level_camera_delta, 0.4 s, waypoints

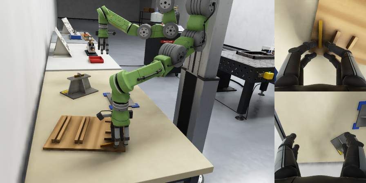R -224 302 1514, 0 100 0, 30 0 -95, 126, tips 18 -74 147, 18 74 147, -18 74 147, -18 -74 147. L -36 509 722, 0 100 0, -30 0 95, 18, tips 18 17 147, 18 -17 146, -18 -18 146, -18 18 146. Base. Camera 539, 3 37 93, 100 -8 0

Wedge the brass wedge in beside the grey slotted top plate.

R500500500 L503501500500500500488t500493500i500507500m500505500r500494500
